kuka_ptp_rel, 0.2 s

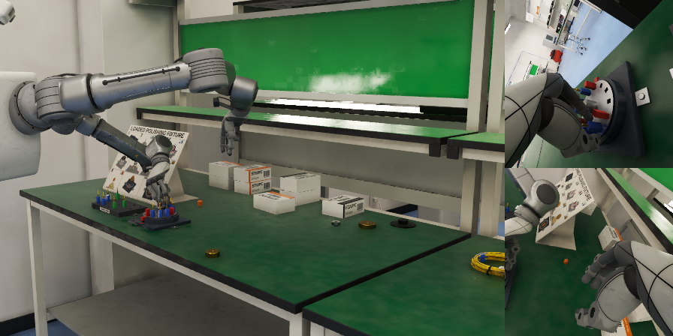R joints 80 85 -81 98 118 -46 -19, 661 -396 242, -5 8 -100, 75 66 2, 40, tips 14 23 134, 26 79 135, 7 79 135, -11 43 71. L joints 85 2 -120 37 -3 74 21, 565 -206 53, -1 -49 -87, 98 18 -11, 11, tips 15 -31 134, 16 -70 135, 7 -47 77, -11 -44 70. Torso joints 674. Base. Camera -944 -1372 515, 86 47 -18, 48 -88 0

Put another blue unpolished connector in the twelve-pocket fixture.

R: GRIP(40.2)
L: PTP_REL {A1 0.72, A2 0.75, A3 0.52, A4 1.47, A5 -0.24, A6 -0.46, A7 0.44}
L: GRIP(10.3)
L: SET_middle({middle_x 0.5, middle_y 0.4, middle_z 1.5})
L: SET_ring({ring_x 0.0, ring_y 0.7, ring_z 0.9})
